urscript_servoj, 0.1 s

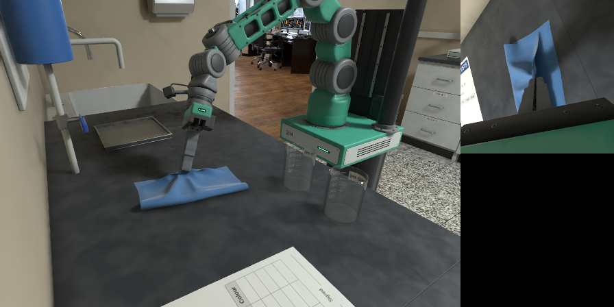R joints 4 12 28 87 -26 25 29, 651 96 42, 44 37 -82, -15 -87 -48, 2. Torso joints 499. Camera 874 673 375, -46 -77 -44, -86 52 0
servoj([0.0741, 0.2007, 0.4866, 1.5122, -0.4593, 0.4285, 0.4995])
rq_move(251)
set_torso([0.499])

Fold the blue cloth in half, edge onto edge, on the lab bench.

servoj([0.0645, 0.2001, 0.4811, 1.5078, -0.3850, 0.4827, 0.4541])
rq_move(255)
